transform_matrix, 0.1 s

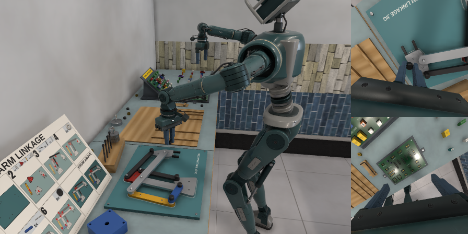R 537 -265 241, 0 0 -100, 0 -100 0, 110. L 320 517 71, -1 0 -100, 34 94 0, 17. Base. Camera -215 1374 652, 46 -78 -42, -86 -50 -1
right matrix: 1.000 0.000 0.000 0.537 0.000 -1.000 0.000 -0.265 0.000 0.000 -1.000 0.241; gripper: 0.110
left matrix: -0.942 0.335 -0.007 0.320 0.335 0.942 0.000 0.517 0.007 -0.003 -1.000 0.071; gripper: 0.017
base: 0.000 0.000 0.000

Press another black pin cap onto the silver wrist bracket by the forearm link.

right matrix: 1.000 0.000 0.000 0.537 0.000 -1.000 0.000 -0.266 0.000 0.000 -1.000 0.240
left matrix: -0.924 0.383 -0.006 0.320 0.383 0.924 0.002 0.547 0.006 0.000 -1.000 0.072; gripper: 0.009
